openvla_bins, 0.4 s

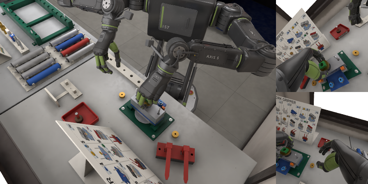R -95 -95 793, 30 78 56, -70 57 -42, 29, tips 15 25 124, 24 69 125, 7 69 125, -10 40 66, -22 39 60. L 37 29 767, -1 57 82, 71 -57 41, 35, tips 16 -21 124, 24 -71 125, 6 -70 125, -10 -43 56, -22 -42 51. Base. Camera 757, 1 -58 -81

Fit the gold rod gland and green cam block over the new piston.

128 128 128 128 128 128 78 128 128 128 128 128 128 128 128 128 128 128 128 128 128 128 128 132 133 128 128 128 53 127 128 128 128 128 128 128 128 128 128 128 128 128 128 128 128 128 128
